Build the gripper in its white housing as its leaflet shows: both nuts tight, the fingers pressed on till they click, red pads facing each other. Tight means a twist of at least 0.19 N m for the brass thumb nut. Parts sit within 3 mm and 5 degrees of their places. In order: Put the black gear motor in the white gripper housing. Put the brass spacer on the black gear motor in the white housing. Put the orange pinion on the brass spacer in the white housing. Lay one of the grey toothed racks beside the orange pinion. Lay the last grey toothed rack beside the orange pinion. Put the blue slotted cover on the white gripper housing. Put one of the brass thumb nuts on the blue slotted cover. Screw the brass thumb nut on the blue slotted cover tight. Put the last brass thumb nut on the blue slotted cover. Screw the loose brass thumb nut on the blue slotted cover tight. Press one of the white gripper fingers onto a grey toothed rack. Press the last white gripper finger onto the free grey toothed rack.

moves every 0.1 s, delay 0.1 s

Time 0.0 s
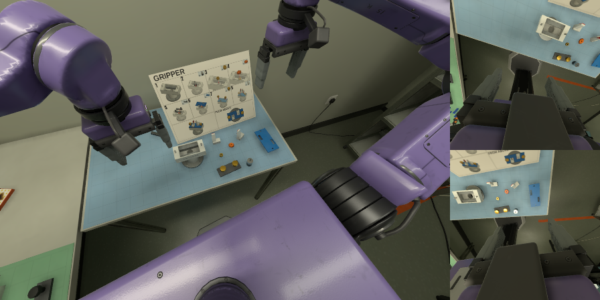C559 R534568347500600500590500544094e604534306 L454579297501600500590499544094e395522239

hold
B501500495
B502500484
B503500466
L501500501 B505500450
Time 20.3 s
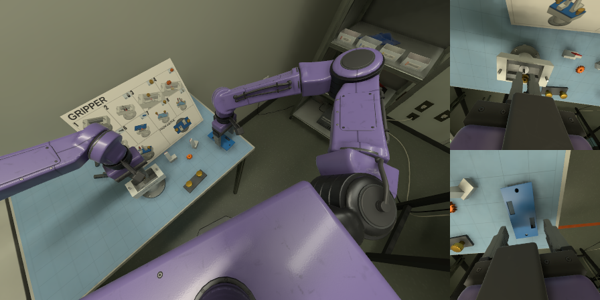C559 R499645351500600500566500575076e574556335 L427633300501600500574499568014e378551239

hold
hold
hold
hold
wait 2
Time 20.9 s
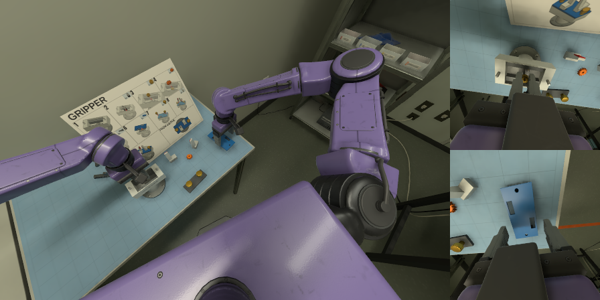C559 R499645351500600500566500575076e574556336 L427634300501600500573499568014e378551239

hold
L500500499
L499500499
L499502499
L500504499
L500507499
L501507499
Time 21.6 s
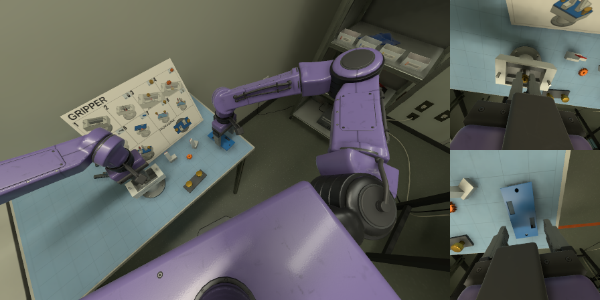C559 R499645351500600500566500575076e574556336 L427635300501600500573499568014e378552239

hold
hold
L500501500
hold
hold
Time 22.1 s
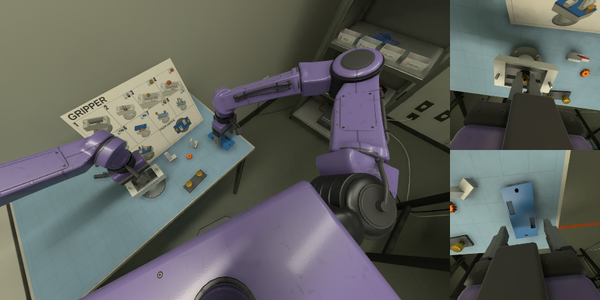C559 R499645351500600500566500575076e574556336 L427636300501600500573499568014e378552239

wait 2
L500503500
L501506500
L501507500
hold
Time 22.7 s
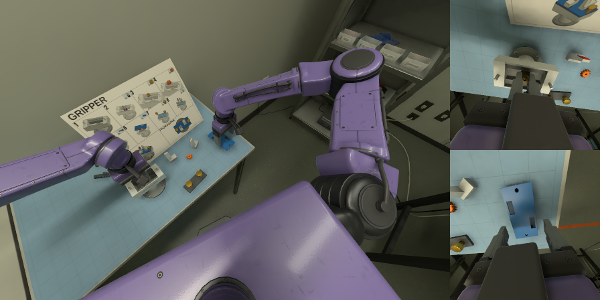C559 R499645351500600500566500575076e574556336 L427637300501600500573499568014e378553240

hold
L500501500500500500514
L500501500500500500510
hold
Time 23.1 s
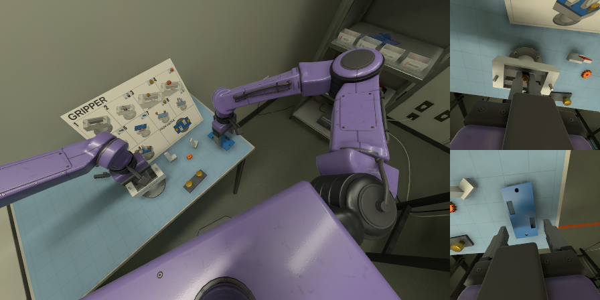C559 R499645351500600500566500575076e574556336 L427638300501600500573499568026e378553240

hold
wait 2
L500491500
L500479501500500500518
L502464503
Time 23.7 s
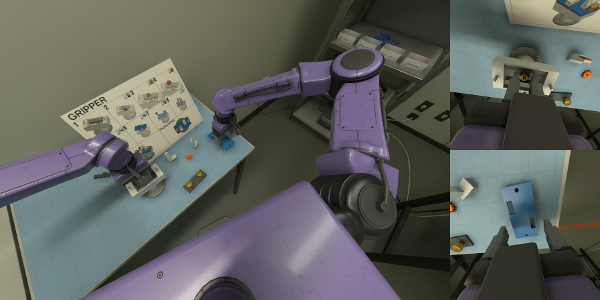C559 R499645351500600500566500575076e574556336 L427637300501600500573499568024e378552239

L507457506
L518466517
L530481529
L540498539500499500500
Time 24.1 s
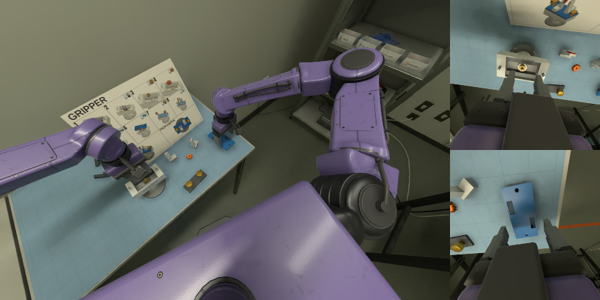C559 R499645351500600500566500575076e574556336 L430625303501600500573499568042e381547243

L546507545
L548512547
L548515547
L547518546
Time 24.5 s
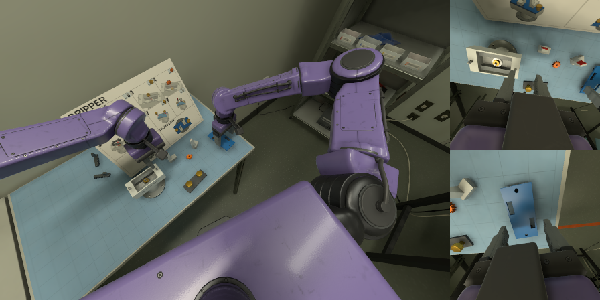C559 R499645351500600500566500575076e574556335 L444626317501600500573500569042e392548260

L544524545501499500500
L536537535
L525548524
L513549512
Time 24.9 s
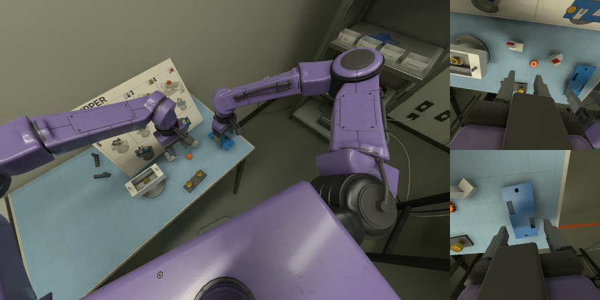C559 R499645351500600500566500575076e574556335 L457635330500600499572500569042e405555273

L505540505
L500525501
hold
hold
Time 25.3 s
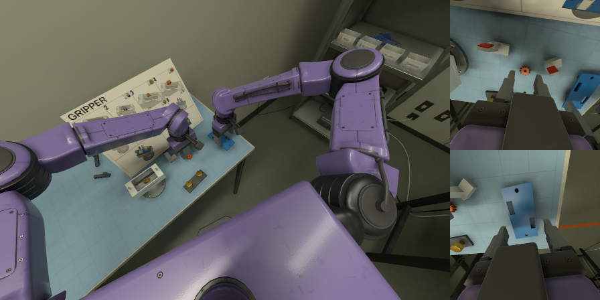C559 R499645351500600500566500575076e574556336 L460647332501600500572500569042e408561276

L500501500
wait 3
L500500500
hold
hold
L500507500
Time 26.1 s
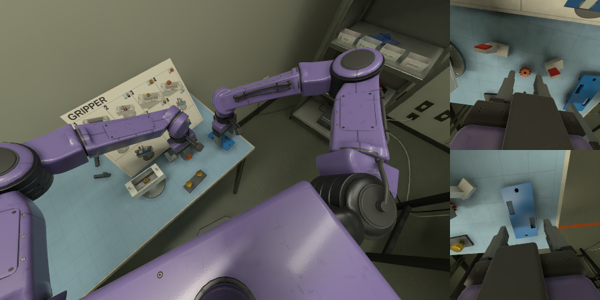C559 R499645351500600500566500575076e574556336 L460648333501600501572499569042e408562276

L500514501500501500500
L500519500
L499519500
L499513500
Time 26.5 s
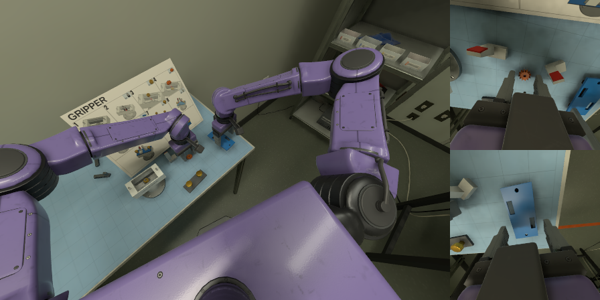C559 R499645351500600500566500575076e574556336 L460653333501600500573499569042e408564276

hold
hold
hold
L501500500500500500460
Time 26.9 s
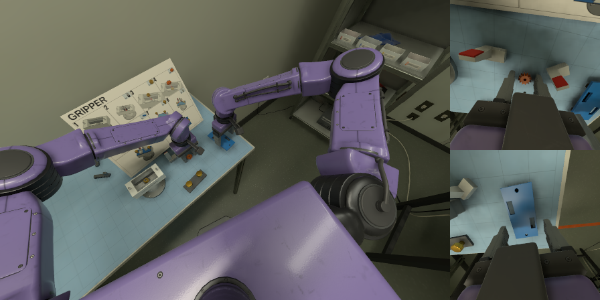C559 R499645351500600500566500575076e574556336 L460654333501600500573499569042e408565277

L500500500500500500460
L500500500500500500474
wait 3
L500489499
L500477498500501500500
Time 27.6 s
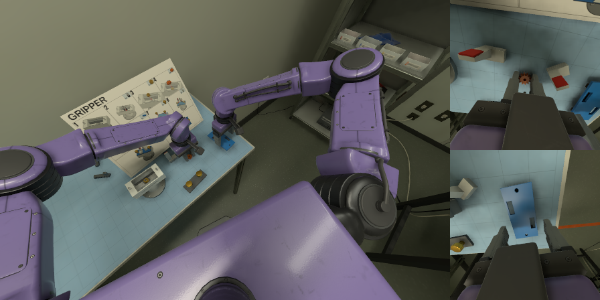C559 R499645351500600500566500575076e574556336 L460654333501600500573499569026e408565277

L494459495500503500500
L487448489500504500500
L476449477499506500500
L467457466499507500500
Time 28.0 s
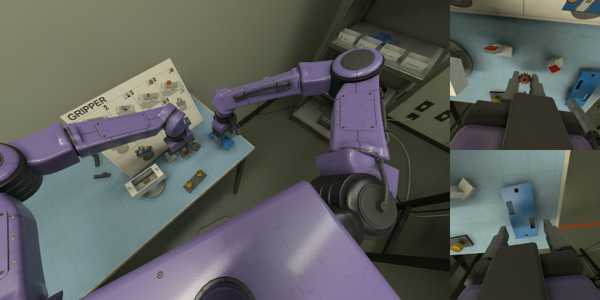C559 R499645351500600500566500575076e574556335 L456640330501600501575499566026e403556272

L459465459499508500500
L456468456499508500500
L456469455499509500500e460481448
L457470454499509500500e463485445
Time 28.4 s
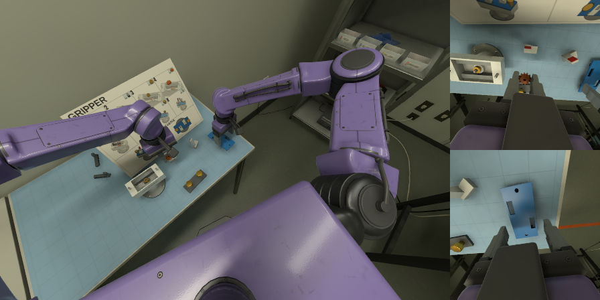C559 R499645351500600500566500575076e574556336 L443628317501600501581498559026e390548257

L458475455499509500500e467490444
L459483458499508501500
L466503467499507501500
L476522477499506501500
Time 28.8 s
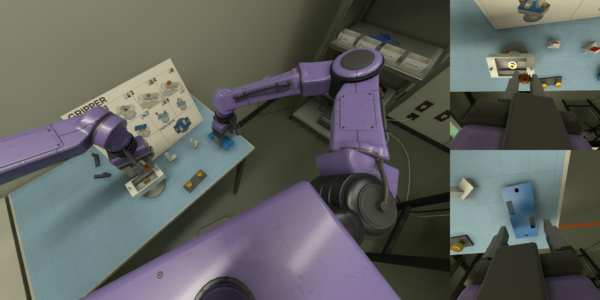C559 R499645351500600500566500575076e574556336 L430622303501600501586498551026e380546240

L487534488
L495533496499502500500
L499522500
L500511500
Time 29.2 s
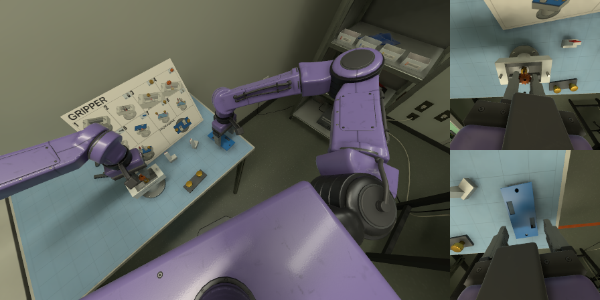C559 R499645351500600500566500575076e574556335 L427632300501600500588499548026e378550239

hold
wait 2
L500500500
hold
hold
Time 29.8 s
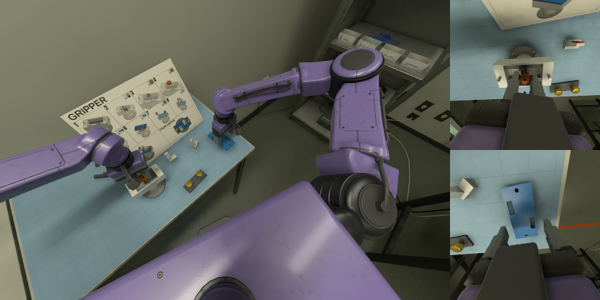C559 R499645351500600500566500575076e574556336 L427633300501600500588499548026e378550239

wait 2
L499501500
L499503500
L499505499
L500507499
L500508499
hold
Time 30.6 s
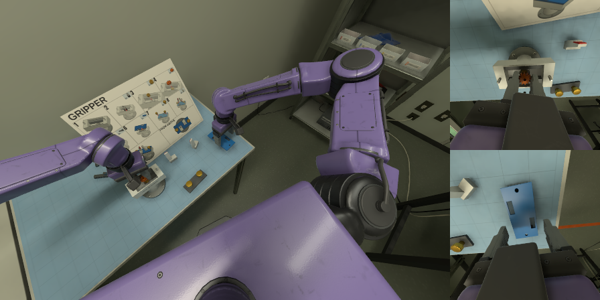C559 R499645351500600500566500575076e574556336 L426635300501600500588499548026e378551239

hold
hold
hold
hold
hold
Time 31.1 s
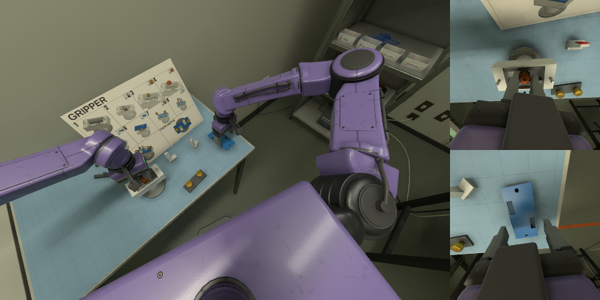C559 R499645351500600500566500575076e574556336 L426636300501600500588499548026e378551239

hold
L500502500
L500504500
hold
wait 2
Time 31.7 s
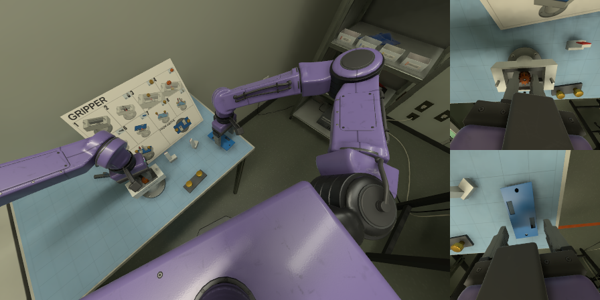C559 R499645351500600500566500575076e574556336 L426637300501600500588499548026e378552240

L500500499500500500514
L500500499500500500507
hold
L500500500
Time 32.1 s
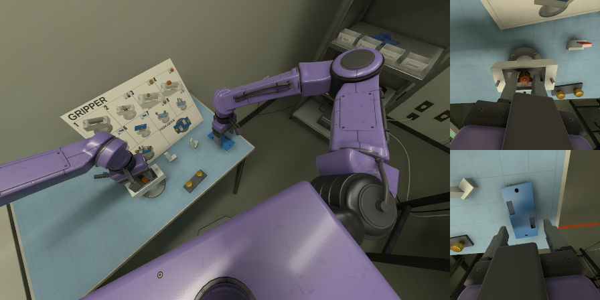C559 R499645351500600500566500575076e574556336 L426637300501600500588499548033e378552239

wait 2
L500489500500497500500
L498478500501492500495
L489463497503478500500
L478458492505463500500
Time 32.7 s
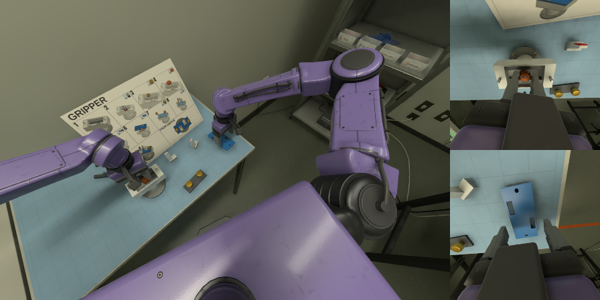C559 R499645351500600500566500575076e574556335 L426632300501600501584499555028e377550237

L463465486507450499500
L451479480507442498500
L442494476508439496500
L437502475508437494500
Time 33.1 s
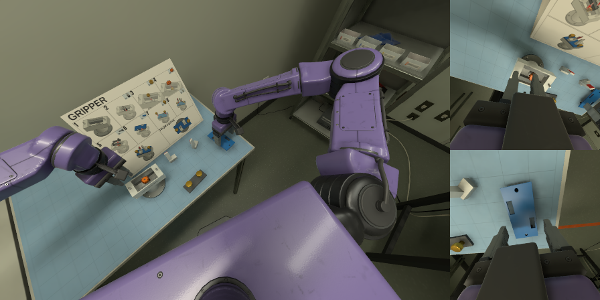C559 R499645351500600500566500575076e574556336 L412622294500600510538491592028e373551218

L436506478508437493500
L437506483508437492500
L444506494508438491500
L451506505509438490500
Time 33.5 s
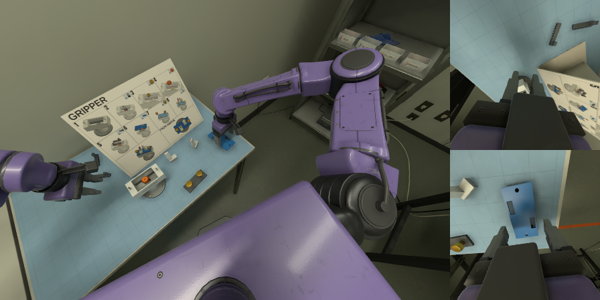C559 R499645351500600500566500575076e574556336 L393624288499598519468482593028e372562199

L460506520509438488500
L468507533509439487500
L476510546510439485500e495495529
L482516553510441484500
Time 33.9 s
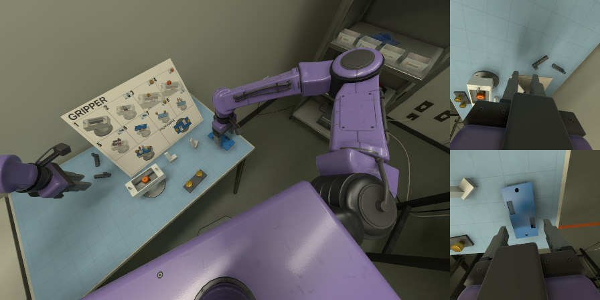C559 R499645351500600500566500575076e574556336 L382626297497596527414483549028e372562201

L488530547509447485500
L493543536508455486500
L497546520506468490500
L500539509505481494500
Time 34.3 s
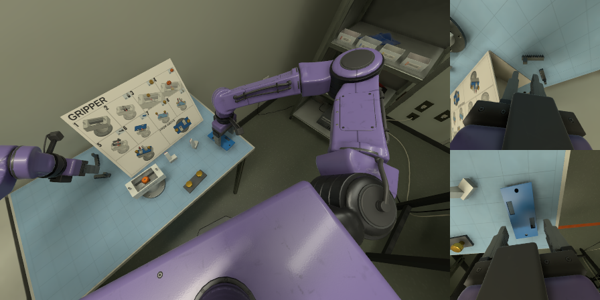C559 R499645351500600500566500575076e574556335 L378638311496594533400497495028e371563212

L501524502503491498500
L501512500
hold
hold
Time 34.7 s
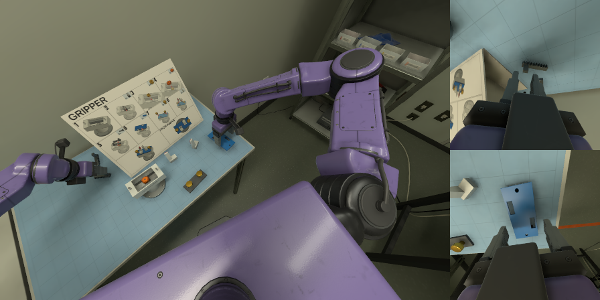C559 R499645351500600500566500575076e574556336 L378644311495594535401499487028e370565213

hold
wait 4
L500507503500499499500
L500515506
L500521506
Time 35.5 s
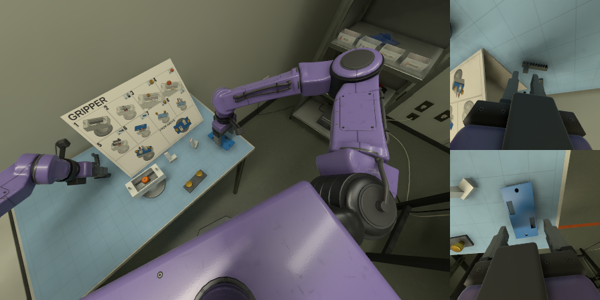C559 R499645351500600500566500575076e574556336 L378645312495594535401499487028e370566214

L500522504500499500500
L501515501
hold
L500502499
